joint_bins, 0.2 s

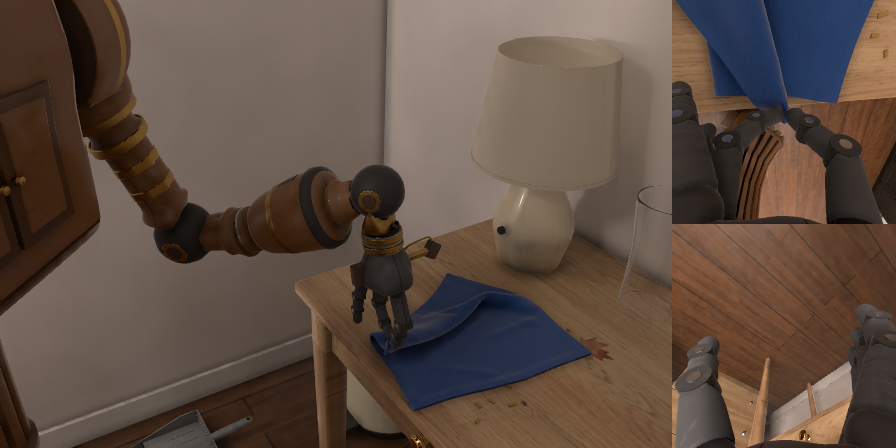R joints 23 0 80 0 -103 -90, 579 -237 18, 0 0 -100, 0 100 0, 126, tips 0 -75 145, 23 74 147, 0 74 147, -23 74 147. L joints 10 15 106 20 -108 136, 512 296 75, 13 -7 -99, 63 -76 14, 1, tips 0 11 146, 23 -89 140, 0 -8 147, -23 -78 145. Torso joints 768. Camera 651 -502 722, -24 84 -49, 96 27 -1

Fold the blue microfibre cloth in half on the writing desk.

128 128 128 128 128 128 255 128 128 128 128 128 128 128 128 128 128 128 128 128 128 127 128 128 128 0 128 128 128 128 128 128 128 128 128 128 128 128 128
